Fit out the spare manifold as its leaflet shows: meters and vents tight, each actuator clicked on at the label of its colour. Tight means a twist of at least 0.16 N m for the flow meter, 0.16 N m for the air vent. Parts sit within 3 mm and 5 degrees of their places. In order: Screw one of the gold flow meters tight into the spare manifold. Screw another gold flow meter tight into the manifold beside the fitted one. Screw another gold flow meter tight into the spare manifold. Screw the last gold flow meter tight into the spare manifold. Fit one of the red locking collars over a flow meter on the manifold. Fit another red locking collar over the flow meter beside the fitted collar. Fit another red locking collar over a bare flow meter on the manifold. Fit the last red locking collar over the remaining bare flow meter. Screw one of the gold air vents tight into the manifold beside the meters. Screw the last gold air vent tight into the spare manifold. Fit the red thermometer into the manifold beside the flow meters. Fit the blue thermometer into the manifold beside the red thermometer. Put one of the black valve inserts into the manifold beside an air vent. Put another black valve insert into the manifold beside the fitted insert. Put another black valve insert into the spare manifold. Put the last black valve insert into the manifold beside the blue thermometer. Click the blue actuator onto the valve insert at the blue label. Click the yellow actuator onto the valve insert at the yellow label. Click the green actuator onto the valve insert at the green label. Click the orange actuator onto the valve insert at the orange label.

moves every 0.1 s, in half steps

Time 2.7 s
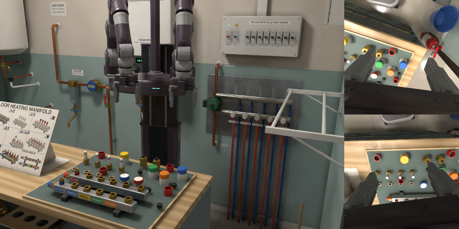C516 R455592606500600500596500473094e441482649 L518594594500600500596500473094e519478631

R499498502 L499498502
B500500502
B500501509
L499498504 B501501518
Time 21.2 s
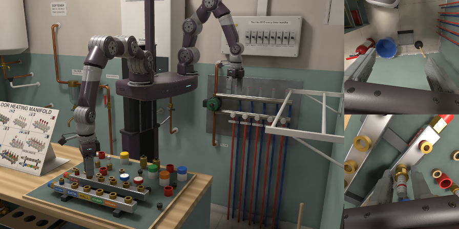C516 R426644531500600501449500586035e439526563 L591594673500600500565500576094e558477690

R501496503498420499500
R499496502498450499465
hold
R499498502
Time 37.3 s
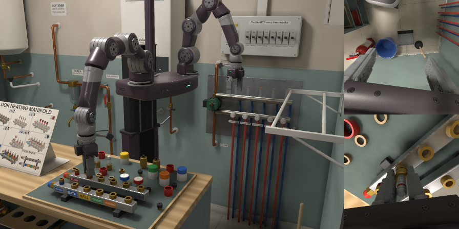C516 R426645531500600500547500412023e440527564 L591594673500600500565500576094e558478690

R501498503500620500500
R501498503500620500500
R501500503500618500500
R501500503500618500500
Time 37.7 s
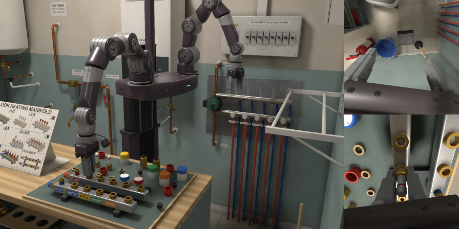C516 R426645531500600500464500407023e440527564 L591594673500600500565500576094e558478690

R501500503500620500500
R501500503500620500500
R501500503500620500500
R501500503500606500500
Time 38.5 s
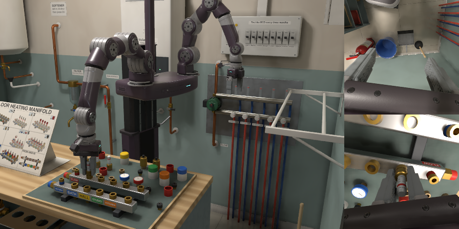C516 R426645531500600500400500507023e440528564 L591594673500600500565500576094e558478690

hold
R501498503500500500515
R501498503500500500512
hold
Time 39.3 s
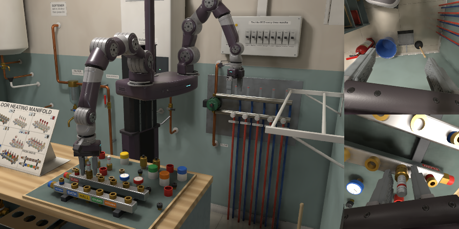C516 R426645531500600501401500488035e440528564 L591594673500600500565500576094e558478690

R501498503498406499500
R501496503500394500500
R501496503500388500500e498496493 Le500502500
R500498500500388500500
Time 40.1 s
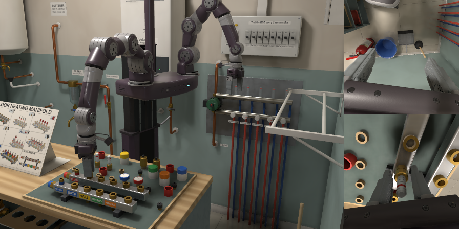C516 R426645531500600500513500401035e440527563 L591594673500600500565500576094e558478690

R499498502500388500500
R499496502500388500500
R499496502500388500500
R499498504500388500500
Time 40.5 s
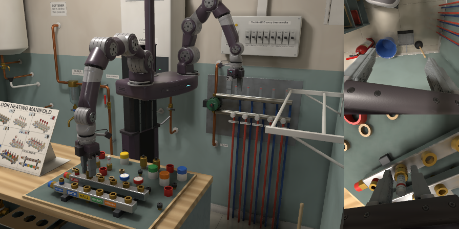C516 R426645531500600500581500441035e440527564 L591594673500600500565500576094e558478690

R500498504500388500500
R501498503500388500500
R501498503502388501500
R501498503502388501500
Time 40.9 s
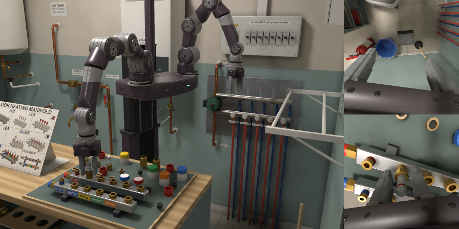C516 R426645531500600500598500518035e440527564 L591594673500600500565500576094e558478690

R501498503500388500500
R499498502500388500500
R499498502500388500500
R501498503500388500500
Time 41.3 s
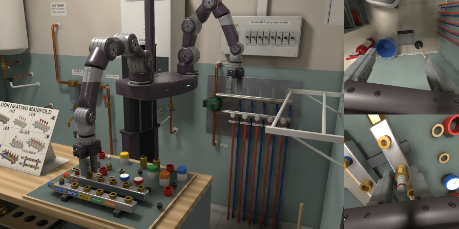C516 R426645531500600501555500584035e440527564 L591594673500600500565500576094e558478690

R501498503498388499500
R499498502498388499500
R499498502500388500500
R499498502500400500500
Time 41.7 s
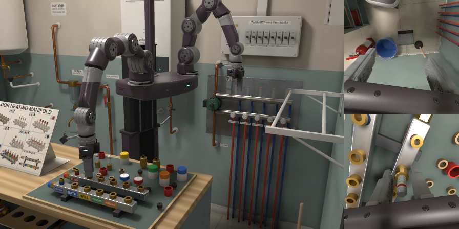C516 R426645531500600500478500598035e440527564 L591594673500600500565500576094e558478690

R501498503500424500500
R501498503500454500465
R501498503500480500500
hold
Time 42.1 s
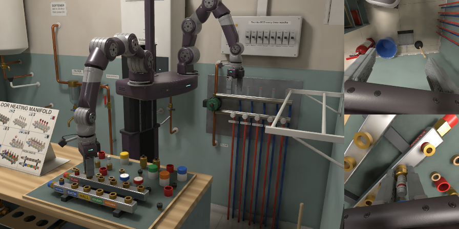C516 R426645531500600501451500587023e440528564 L591594673500600500565500576094e558478690

hold
R499498502500516500500
R499498502500542500500
R499498502499570502500
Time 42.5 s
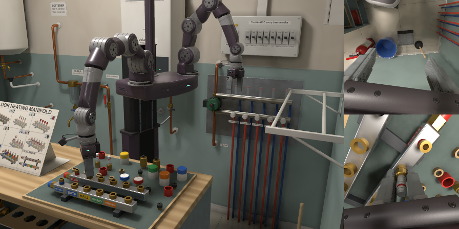C516 R426645531500600501469500595023e440528564 L591594673500600500565500576094e558478690

R499498502499594502500
R499498502500610500500
R499498502500614500500
R499498502499614502500
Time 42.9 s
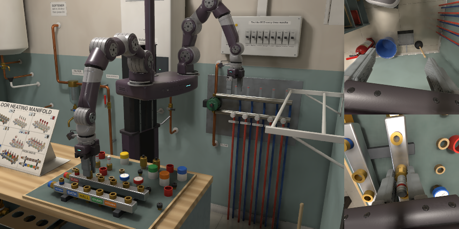C516 R426645531500600500545500589023e440528564 L591594673500600500565500576094e558478690

R499498502499614502500
R499498502500616500500
R501498503500614500500
R501498503500614500500
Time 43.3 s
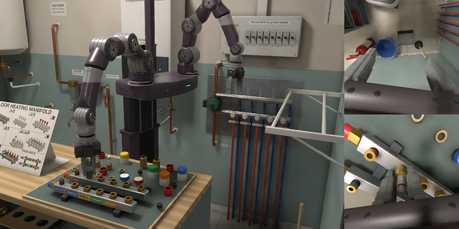C516 R426645531500600500596500528023e440528564 L591594673500600500565500576094e558478690

R501496503500616500500
R501496503500616500500
R501496503500614500500
R501496503500614500500
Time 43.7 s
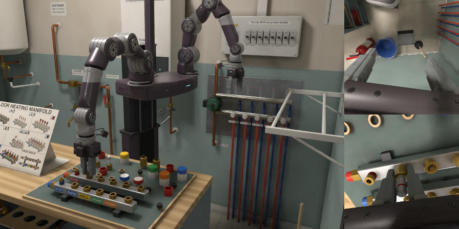C516 R426645531500600500585500448023e440528564 L591594673500600500565500576094e558478690

R501496503500614500500
R501496503500616500500
R501496503500616500500
R501496503500614500500
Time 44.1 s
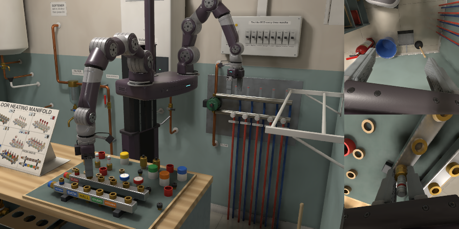C516 R426645531500600500519500402023e440528564 L591594673500600500565500576094e558478690

R501496503500614500500
R501496503500616500500
R502496501500616500500
R501498503500604500500
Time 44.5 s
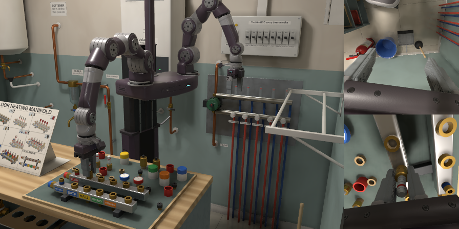C516 R426645531500600500442500418024e440528564 L591594673500600500565500576094e558478690

R499498502500580500500
R499498504500552500500
hold
hold
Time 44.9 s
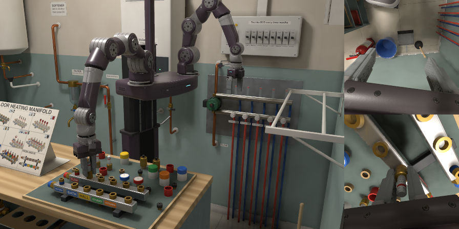C516 R426645531500600500421500439023e440528564 L591594673500600500565500576094e558478690

hold
R501498503500502500515
R501498503500502500514
hold
hold
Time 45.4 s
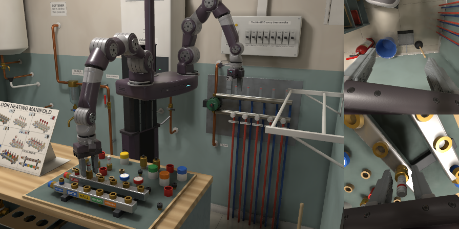C516 R426645531500600500421500439037e440528564 L591594673500600500565500576094e558478690

R499492502
R499484502
R499466504
R500444504
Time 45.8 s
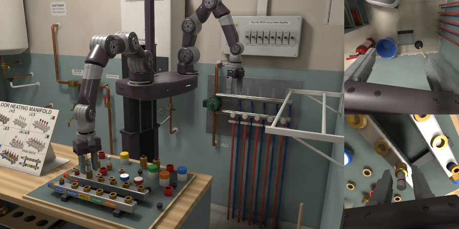C516 R426640531500600500420500439037e440525565 L591594673500600500565500576094e558478690

R502434505
R502434505500496500500
R504444517500480500505
R506460534500454500500
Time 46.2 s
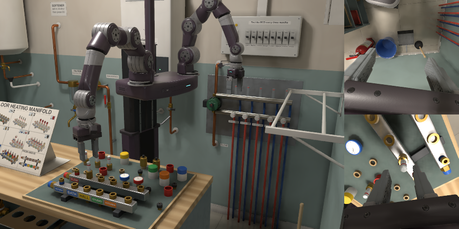C516 R427628533500600500427499432042e442514569 L591594673500600500565500576094e558478690

R512478554500432500500
R513492567503416499500
R517502575503408499500
R519508575500406500500e497480514 Le500502500
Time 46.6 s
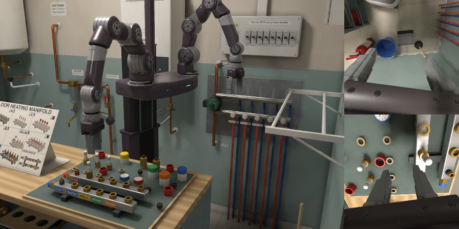C516 R430627546500600500479500402042e442508574 L591594673500600500565500576094e558478690

R521512574500406500506
R522518572502406501500
R523524570502406501497
R521528570500408500500
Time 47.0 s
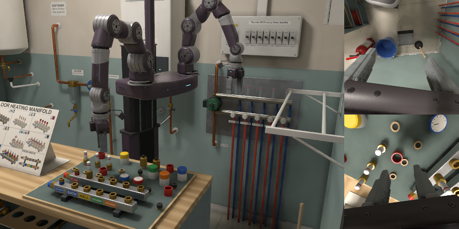C516 R434632561500600500545500411045e442506576 L591594673500600500565500576094e558478690

R517532568501412498500
R514534565501418498500
R511532551500434500500e487528500
R507526533500458500500
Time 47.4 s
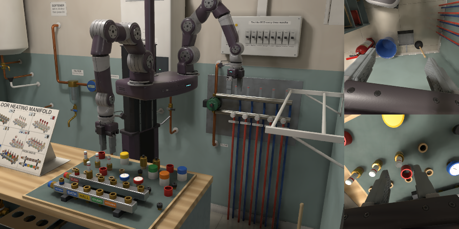C516 R437639573500600500584500446045e438511576 L591594673500600500565500576094e557478690

R504518518502478501500
R501512509
hold
R499502502500500500500
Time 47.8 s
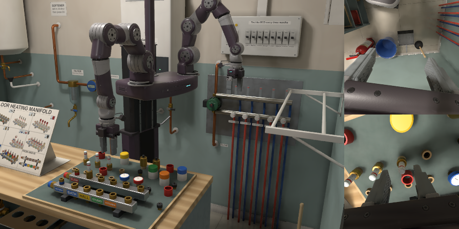C516 R437641574500600500587500451045e438514575 L591594673500600500565500576094e557478690

hold
R499498502
hold
R501504503
R501518503
R500534500
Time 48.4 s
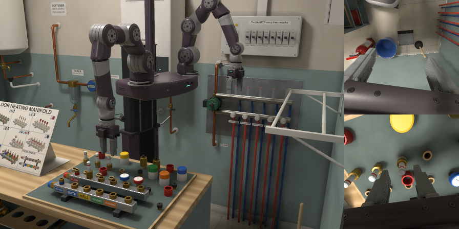C516 R437643574500600500587500451045e437516575 L591594674500600500565500576094e557478690

R498548499
R498552499
R499550502
R501538503
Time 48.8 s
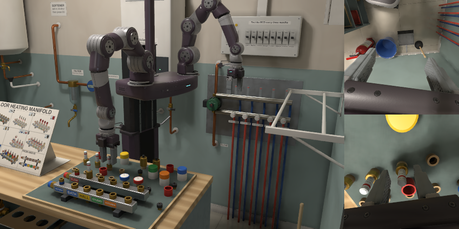C516 R437654574500600501587500451045e435527572 L591594673500600500565500576094e557478690

R501524503
R500510500497500501460
R499502502499500502460
R499500502500500500460
